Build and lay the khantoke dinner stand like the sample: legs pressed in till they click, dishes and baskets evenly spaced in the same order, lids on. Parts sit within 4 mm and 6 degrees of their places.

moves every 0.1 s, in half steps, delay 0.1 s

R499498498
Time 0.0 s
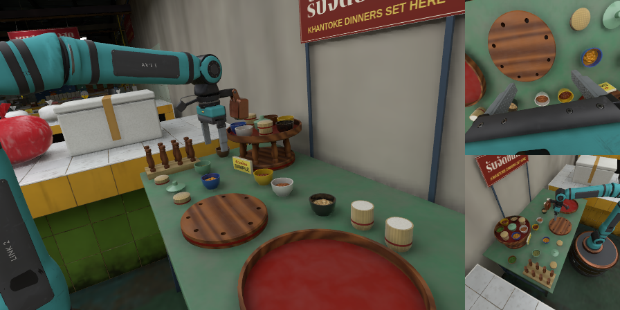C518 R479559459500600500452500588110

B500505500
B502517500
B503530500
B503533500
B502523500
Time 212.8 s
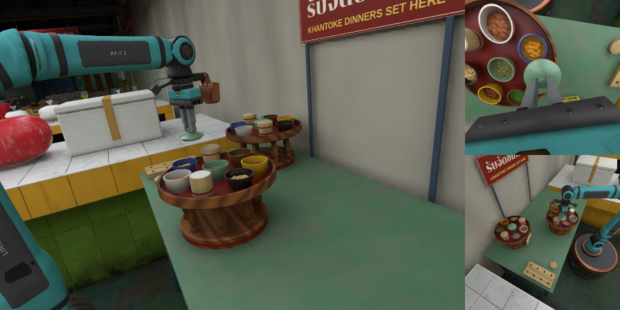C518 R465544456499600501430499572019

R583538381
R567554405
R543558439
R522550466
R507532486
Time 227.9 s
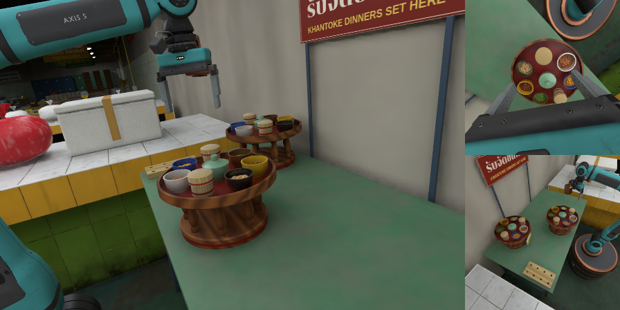C518 R474521413500600500402500519110

hold
hold
hold
hold
hold
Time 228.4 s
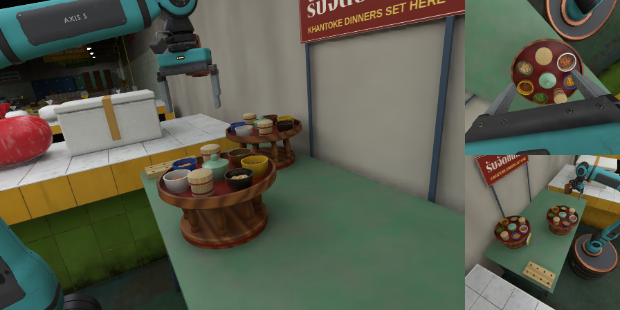C518 R474521412500600500402500519110

hold
hold
hold
hold
hold
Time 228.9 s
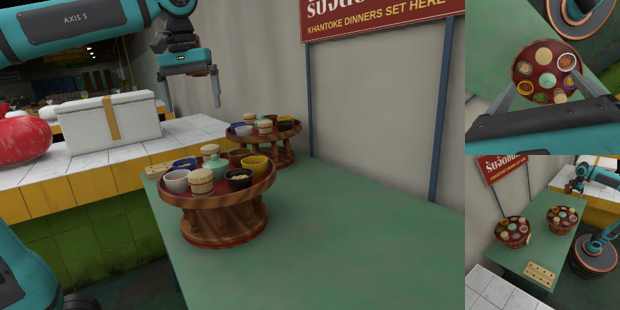C518 R474521412500600500402500519110

done
